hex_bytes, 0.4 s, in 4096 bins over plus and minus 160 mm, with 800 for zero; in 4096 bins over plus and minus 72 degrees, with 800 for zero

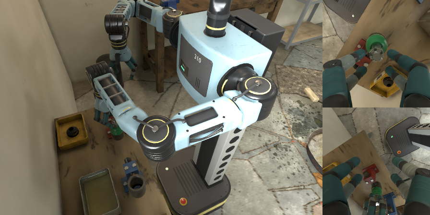R -162 552 730, 0 100 0, 99 -1 -10, 56, tips 19 -36 131, 19 36 131, -19 37 131, -19 -36 131. L -197 624 532, 1 100 0, -48 0 -88, 37, tips 19 27 131, 19 -27 131, -19 -26 131, -19 26 131. Base. Camera 778, 0 72 69, 100 0 0

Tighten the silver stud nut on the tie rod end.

8008008008008008007FB80080080080080080080080080080080080081C87380C8027FF4C0AB7800800800800800800800800800800800800800800800
